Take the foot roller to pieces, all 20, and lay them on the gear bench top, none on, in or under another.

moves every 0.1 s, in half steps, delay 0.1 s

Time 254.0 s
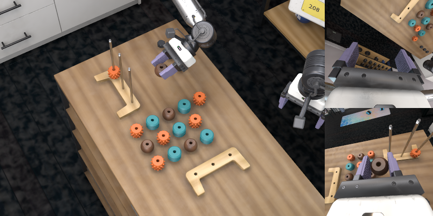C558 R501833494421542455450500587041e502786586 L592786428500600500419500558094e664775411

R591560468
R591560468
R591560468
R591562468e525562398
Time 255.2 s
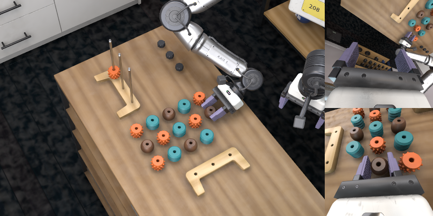C558 R540874481422542453449500586041e513819542 L592786428500600500419500558094e664775411

hold
R500502500500500500515
R500502500500500500511
hold
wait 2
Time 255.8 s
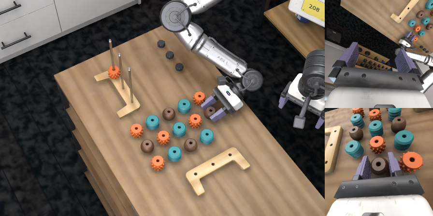C558 R540874481422542454449500586048e513820542 L592786428500600500419500558094e664775411

hold
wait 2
R508472505
R513444509
R508428519e484466505
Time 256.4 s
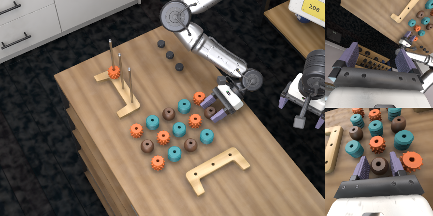C558 R540872481422542453449500586052e513819542 L592786428500600500419500558094e664775411

R494430528
R462452541
R429478554
R408494564
